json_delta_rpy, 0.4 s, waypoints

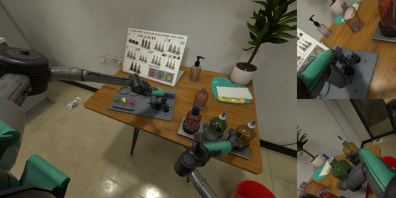R 496 -58 837, 96 10 -25, 11 -99 0, 76, tips 15 1 124, 24 92 126, 7 92 126, -10 40 66, -21 39 60. L 561 231 778, 1 0 -100, -88 48 -1, 36, tips 15 -21 124, 23 -72 125, 6 -73 125, -10 -40 66, -21 -39 60. Base. Head 27 39. Camera 128 39 1303, 61 35 -71, 45 -89 -5

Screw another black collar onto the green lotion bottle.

{"right": {"position": {"x": 9.6, "y": 1.2, "z": -0.1}, "rotation": {"roll": 0.0, "pitch": 0.1, "yaw": 0.1}, "thumb": {"thumb_x": -0.1, "thumb_y": -0.2, "thumb_z": 0.8}, "index": {"index_x": 0.0, "index_y": 0.9, "index_z": -0.1}, "middle": {"middle_x": 0.0, "middle_y": 0.2, "middle_z": 0.0}, "ring": {"ring_x": 0.0, "ring_y": 0.0, "ring_z": -0.7}, "little": {"little_x": 0.3, "little_y": 0.0, "little_z": 0.0}}, "left": {"position": {"x": -0.4, "y": 0.2, "z": -1.4}, "rotation": {"roll": 0.1, "pitch": 0.1, "yaw": 0.0}, "grip": 0.25, "thumb": {"thumb_x": 0.0, "thumb_y": -5.2, "thumb_z": 0.0}, "index": {"index_x": 0.0, "index_y": 8.0, "index_z": 0.0}, "middle": {"middle_x": 0.0, "middle_y": 6.2, "middle_z": -0.1}, "ring": {"ring_x": 0.0, "ring_y": 0.0, "ring_z": 0.1}, "little": {"little_x": 0.2, "little_y": -0.1, "little_z": 0.0}}, "base": {"forward": 0.0, "left": -0.1, "turn_left": 0.0}}
